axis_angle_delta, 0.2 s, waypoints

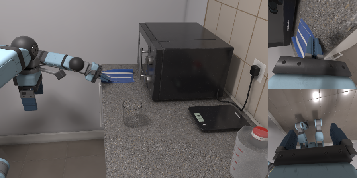R 573 -140 186, 0 0 -100, 0 -100 0, 94. L 829 314 25, 87 0 -50, -49 -21 -85, 2. Camera 788 -878 617, 14 87 -48, 99 -14 3

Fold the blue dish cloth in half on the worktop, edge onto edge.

right position: 0.0 0.0 0.0
left position: -0.3 -0.1 0.0; rotation: -0.40 0.69 0.61 0.1; gripper: 0.4
